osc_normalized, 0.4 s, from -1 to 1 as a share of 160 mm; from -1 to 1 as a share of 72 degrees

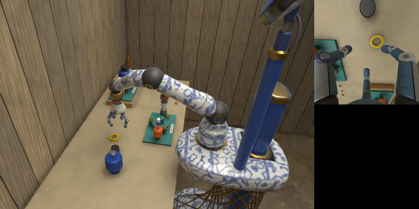R 583 -149 134, -2 0 -100, 87 -50 -1, 79, tips 0 -48 146, 41 24 147, -41 24 147. Base. Camera 223 904 1042, 10 -81 -57, -99 -15 3

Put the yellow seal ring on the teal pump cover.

[0.240, 0.019, -0.371, 0.000, 0.000, 0.000, -0.13, 0.000, 0.000, 0.000, 0.000, 0.000, 0.000, 0.000, 0.000, 0.000, 0.000, 0.000, 0.000]
